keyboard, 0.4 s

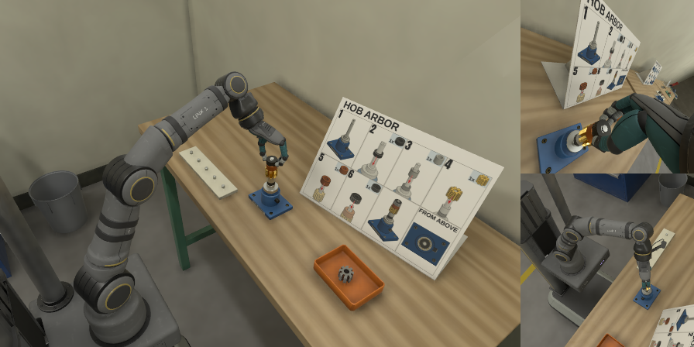R 38 620 784, 0 100 0, 91 0 -42, 24, tips 12 20 105, 20 57 105, 6 57 106. Base. Camera 781, 1 65 76, 100 -1 0

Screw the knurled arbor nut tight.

> a1 r1 z12 thumb -2 -12 1 index 0 11 0 middle 0 13 0
